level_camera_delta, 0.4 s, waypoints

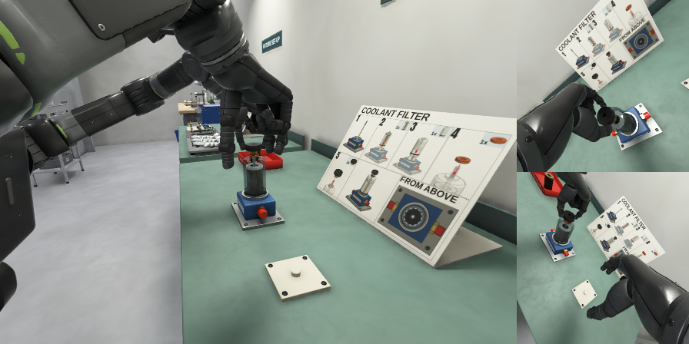R -10 94 377, 0 100 0, 68 0 73, 83, tips 15 -3 125, 24 96 126, 6 96 125, -10 40 66, -21 39 60. L -16 137 629, 0 100 0, -96 0 -29, 22, tips 11 -21 125, 18 -71 126, 6 -44 70, -10 -41 63, -22 -41 57. Camera 1183, -1 32 95, 100 3 0

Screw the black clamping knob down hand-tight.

R500500500500500500501t500500500i500500500m500500500r500499499l501500500 L500500500500500500478t492479498i508519496m500500500r500500500l500500500
